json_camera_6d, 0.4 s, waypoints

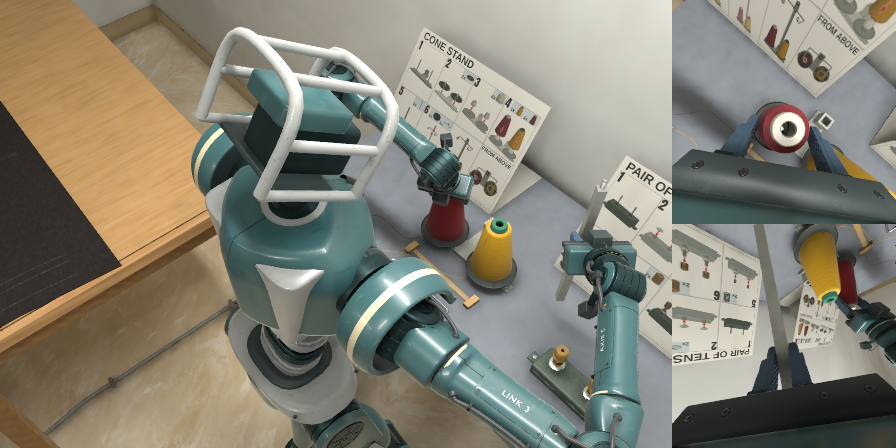R 454 27 1199, 8 -32 94, -100 0 8, 16. L 256 -66 1472, 24 22 94, 92 26 -30, 67. Base. Camera 1271, -6 -62 -78
{"right": {"position": [0.454, 0.027, 1.199], "rotation": [0.027, 0.946, 0.322, -0.996, -0.001, 0.085], "gripper": 0.016}, "left": {"position": [0.256, -0.066, 1.472], "rotation": [0.311, -0.940, 0.137, 0.918, 0.261, -0.298], "gripper": 0.067}, "base": [0.000, 0.000, 0.000]}

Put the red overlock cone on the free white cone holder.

{"right": {"position": [0.441, -0.052, 1.273], "rotation": [0.263, 0.904, 0.336, -0.920, 0.340, -0.195], "gripper": 0.007}, "left": {"position": [0.256, -0.066, 1.472], "rotation": [0.312, -0.940, 0.137, 0.918, 0.261, -0.297], "gripper": 0.088}, "base": [0.000, 0.000, 0.000]}
